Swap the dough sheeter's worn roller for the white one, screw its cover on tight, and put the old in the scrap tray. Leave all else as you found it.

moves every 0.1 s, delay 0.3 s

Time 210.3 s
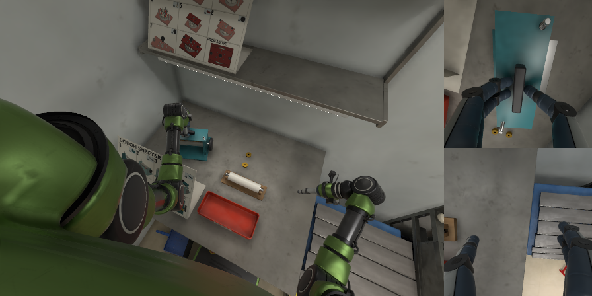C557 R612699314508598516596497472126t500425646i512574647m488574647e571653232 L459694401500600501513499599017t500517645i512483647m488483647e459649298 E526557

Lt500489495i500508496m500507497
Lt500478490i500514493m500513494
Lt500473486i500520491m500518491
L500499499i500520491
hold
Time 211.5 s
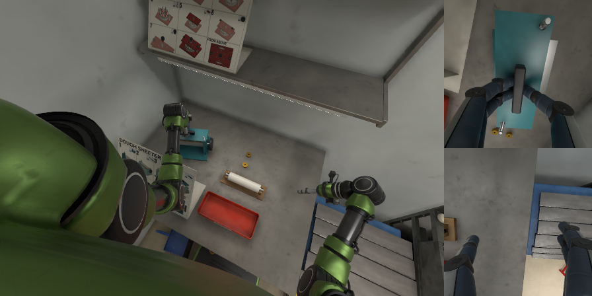C557 R612699314508598516596497472126t500425646i512574647m488574647e571653232 L459695401500600500513500599010t500514644i512487646m488487646e459649298 E526557

L500493499
L500493499
L500492499t500476488m500519491
L500492499
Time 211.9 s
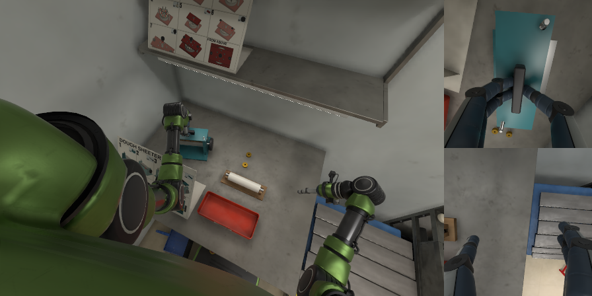C557 R612699314508598516596497472126t500425646i512574647m488574647e571653232 L459694401500600501513499599010t500514644i512487647m488487646e459649298 E526557

L500493499
hold
hold
hold
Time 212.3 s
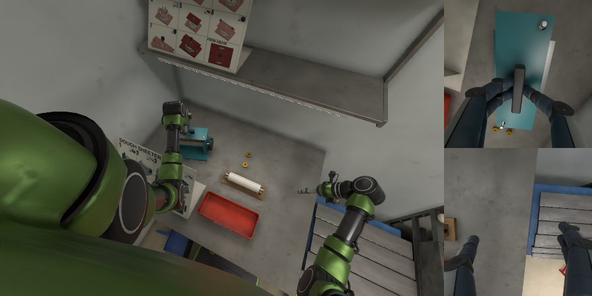C557 R612699314508598516596497472126t500425646i512574647m488574647e571653232 L459692401500600501513499599010t500514644i512487647m488487646e459649298 E526557

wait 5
L501496498
L501494498
L501492498
L500491499
L500491499
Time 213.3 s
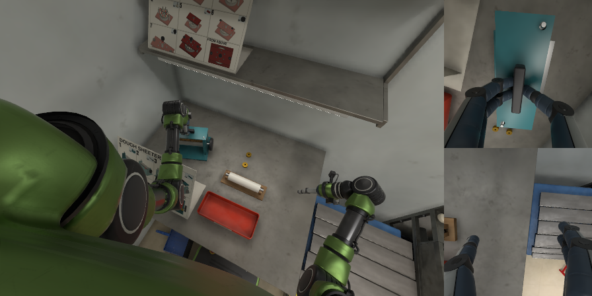C557 R612699314508598516596497472126t500425646i512574647m488574647e571653232 L459691401500600501513499599010t500514644i512487647m488487646e459649299 E526557

L500490499
L500491499
L500491499
hold
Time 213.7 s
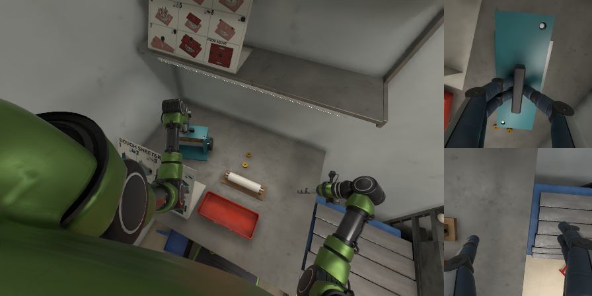C557 R612699314508598516596497472126t500425646i512574647m488574647e571653232 L459688401500600501513499599010t500514644i512487647m488487646e459649299 E526557

hold
L500497498t500477489i500521490
hold
hold
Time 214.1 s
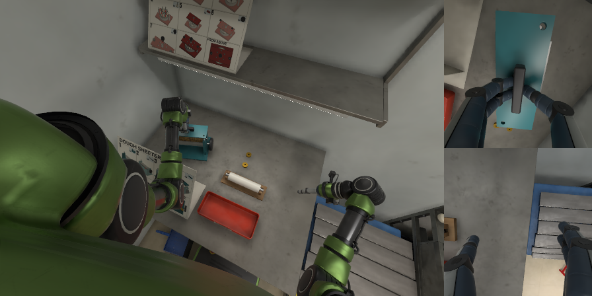C557 R612699314508598516596497472126t500425646i512574647m488574647e571653232 L459687401500600501513499599010t500514644i512487647m488487646e459649299 E526557

hold
L500492499
L501485498
L506478497500502500500
L512476494500505500500
L522481490500507500500
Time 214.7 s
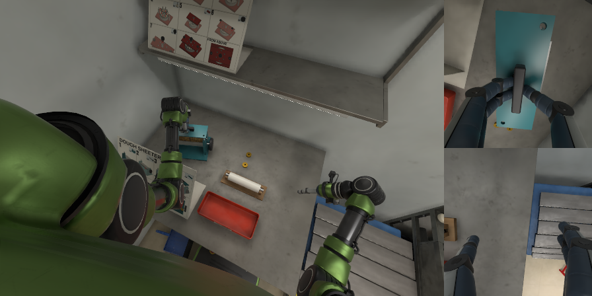C557 R612699314508598516596497472126t500425646i512574647m488574647e571653232 L459685401500600501513499599010t500514644i512487646m488487646e459649300 E526557

L530487487500509500500
L536493484500510500500
L539497484500510500500
L540499483500510500500
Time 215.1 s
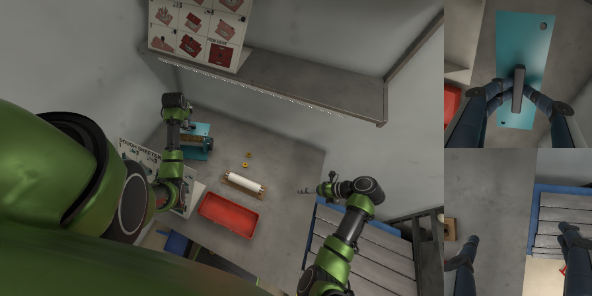C557 R612699314508598516596497472126t500425646i512574647m488574647e571653232 L465679398500600501520499598010t500514644i512487646m488487646e461649299 E526557

L540500483500510499500
L540499483500511499500
L539499483500511499500
L539498484500511500500
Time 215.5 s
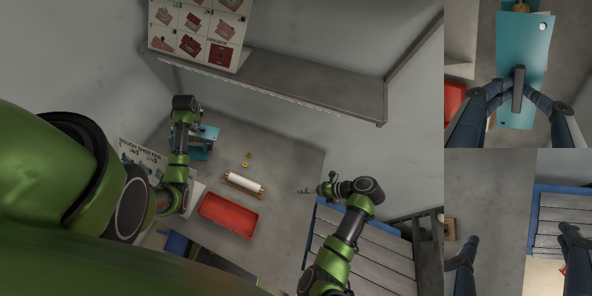C557 R612699314508598516596497472126t500425646i512574647m488574647e571653232 L478678393500600501531499595010t500514644i512487646m488487646e463650295 E526557

L539499484500510500500
L539499484500510500500
L539499483500510500500
L539498483500511500500
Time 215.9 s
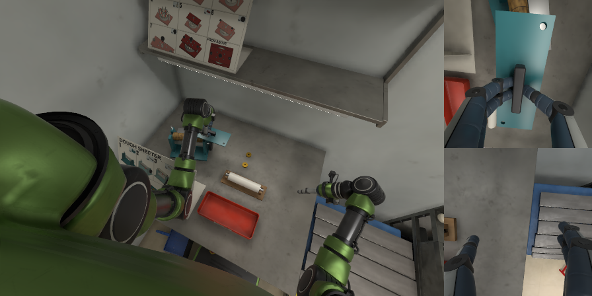C557 R612699314508598516596497472126t500425646i512574647m488574647e571653232 L491679388500600501543499590010t500514644i512487646m488487646e466651293 E526557

L539498483500511499500
L540498483500511499500
L540498483500511499500
L540499484500510500500
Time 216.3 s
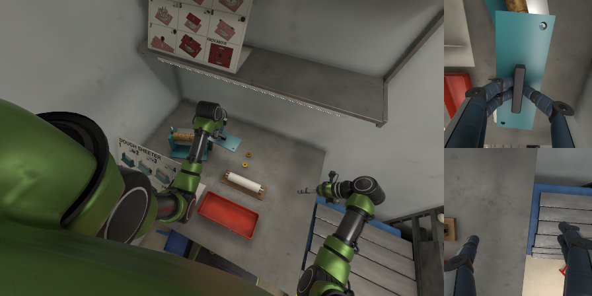C557 R612699314508598516596497472126t500425646i512574647m488574647e571653232 L505679383500600501554499584010t500514644i512487646m488487646e469651291 E526557

L539500484500510500500
L538503485500509500500
L537507485500509499500
L536512486500508499500
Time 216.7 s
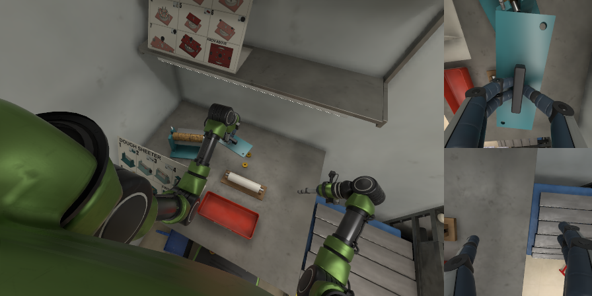C557 R612699314508598516596497472126t500425646i512574647m488574647e571653232 L516679378500600501563499578010t500514644i512487646m488487646e471651290 E526557

L535515487500508499500
L535518487500507500500t500478489m500520490
L535518487500507500500
L535519487500507499500
